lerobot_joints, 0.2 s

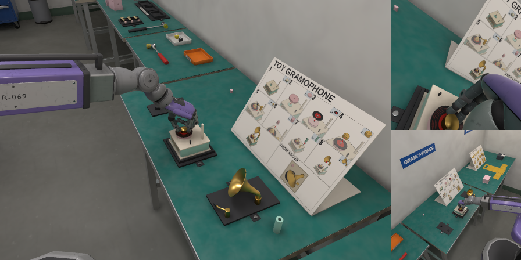R joints -9 76 45 -20 -44 35, 664 70 84, -1 1 -100, 97 -26 -1, 16, tips 14 32 121, 24 63 123, 6 62 123, -8 28 66, -17 30 57. Torso joints 712. Base. Camera 375 -658 692, 33 71 -62, 91 -42 -1
{"j1.pos": -9.1, "j2.pos": 76.1, "j3.pos": 45.1, "j4.pos": -19.9, "j5.pos": -43.6, "j6.pos": 34.8, "grip.pos": 17, "thumb_x.pos": 13.9, "thumb_y.pos": 31.5, "thumb_z.pos": 121.4, "index_x.pos": 24.0, "index_y.pos": 63.0, "index_z.pos": 122.6, "middle_x.pos": 6.2, "middle_y.pos": 61.9, "middle_z.pos": 122.7, "ring_x.pos": -7.7, "ring_y.pos": 28.2, "ring_z.pos": 65.6, "little_x.pos": -16.8, "little_y.pos": 30.4, "little_z.pos": 57.5, "t1.pos": 712.0, "forward.pos": 0.0, "left.pos": 0.0, "turn_left.pos": 0.0}

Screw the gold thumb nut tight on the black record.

{"j1.pos": -14.6, "j2.pos": 77.0, "j3.pos": 79.4, "j4.pos": -36.1, "j5.pos": -62.3, "j6.pos": 74.0, "grip.pos": 1, "thumb_x.pos": 16.9, "thumb_y.pos": 49.1, "thumb_z.pos": 114.9, "index_x.pos": 22.3, "index_y.pos": 54.6, "index_z.pos": 120.3, "middle_x.pos": 5.9, "middle_y.pos": 52.0, "middle_z.pos": 118.5, "ring_x.pos": -8.2, "ring_y.pos": 28.9, "ring_z.pos": 63.0, "little_x.pos": -16.5, "little_y.pos": 30.9, "little_z.pos": 57.6, "t1.pos": 712.0, "forward.pos": -0.2, "left.pos": 0.1, "turn_left.pos": 0.0}
